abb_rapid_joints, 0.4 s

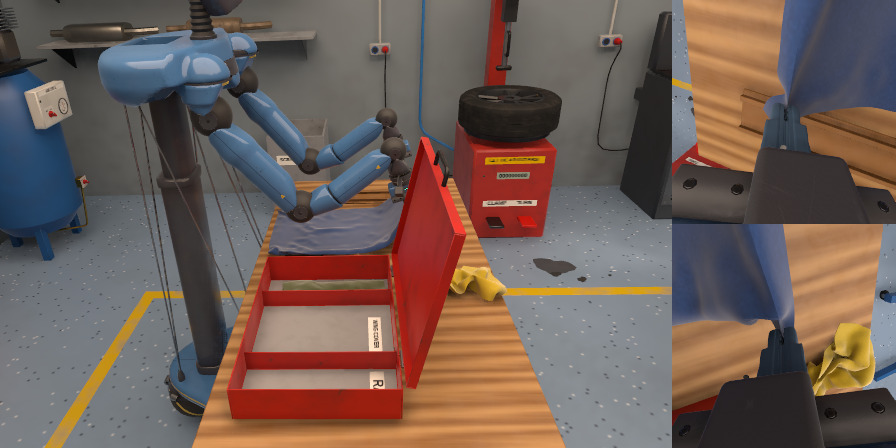R joints -5 32 95 -2 -110 -86, 644 -175 131, 29 0 -96, 96 1 29, 2. L joints -6 32 94 -2 -109 -84, 643 161 130, 29 0 -96, -96 0 -29, 2. Torso joints 659. Base. Camera 476 -1588 834, -5 89 -45, 100 3 -4
T_ROB_R: MoveAbsJ [-4.7,31.9,94.6,-1.6,-109.7,-86.3], vmax, fine, tool0;
T_ROB_R: g_MoveTo 2.5;
T_ROB_L: MoveAbsJ [-6.3,32.0,94.4,-2.0,-109.4,-84.5], vmax, fine, tool0;
T_ROB_L: g_MoveTo 2.2;
Set_torso [659.5];
Set_base [0.0,0.0,0.0];

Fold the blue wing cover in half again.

T_ROB_R: MoveAbsJ [-4.7,31.9,94.7,-1.6,-109.6,-86.3], vmax, fine, tool0;
T_ROB_R: g_MoveTo 3.1;
T_ROB_L: MoveAbsJ [-6.2,32.3,93.9,-2.0,-109.3,-84.5], vmax, fine, tool0;
T_ROB_L: g_MoveTo 4.3;
